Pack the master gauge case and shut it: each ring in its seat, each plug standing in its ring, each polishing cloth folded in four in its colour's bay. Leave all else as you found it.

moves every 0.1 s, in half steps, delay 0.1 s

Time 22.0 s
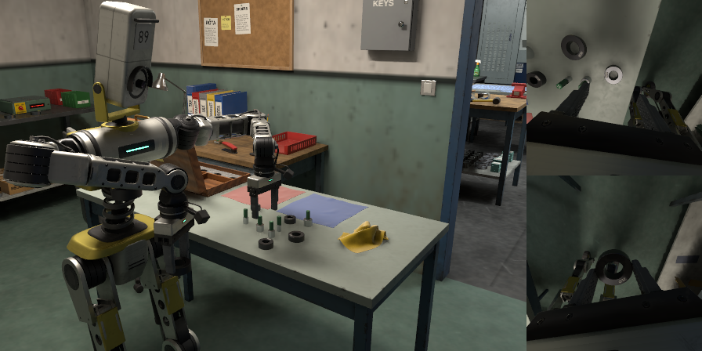C517 R450633502500600500469500405060e392557464 L503641596500600500432500426065e494580667

L502560501499512502500
L500562503500512500500
L499562502500510500500
L497558500500506500500
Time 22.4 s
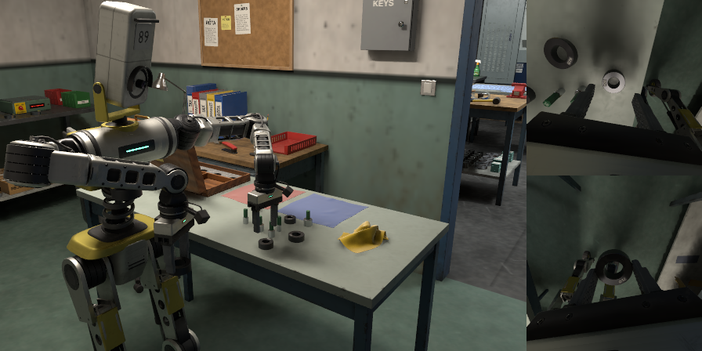C517 R450633502500600500469500405060e392557464 L503655596499600500426499433065e495583666

L499550502
L499538502
L500528500
L498516499
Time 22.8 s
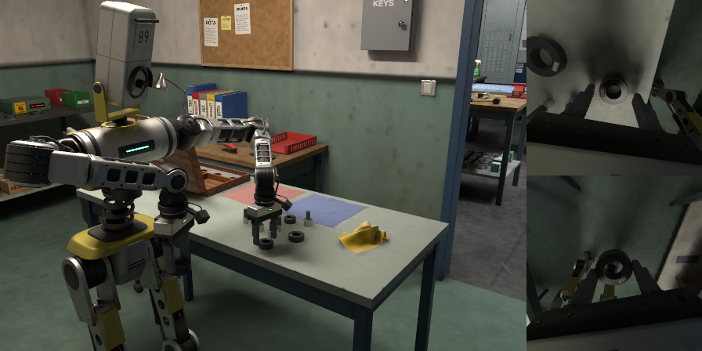C517 R450633502500600500469500405060e392557464 L503664596499600500425499433065e496587664

hold
hold
L500498500500500500488
hold
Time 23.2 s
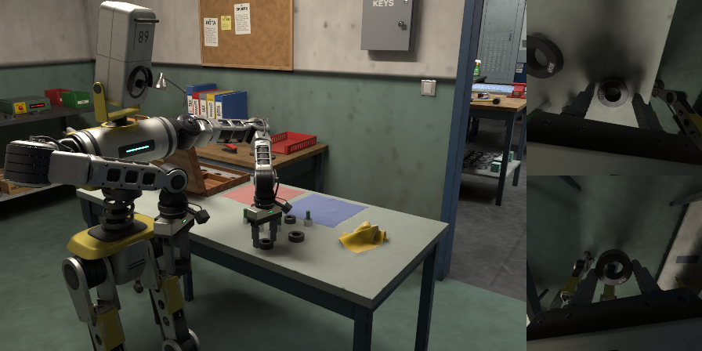C517 R450633502500600500469500405060e392557464 L503665596499600500426500433053e496587664

L500500500
hold
L500500500500500500460
L500500500500500500460
L500500500500500500490
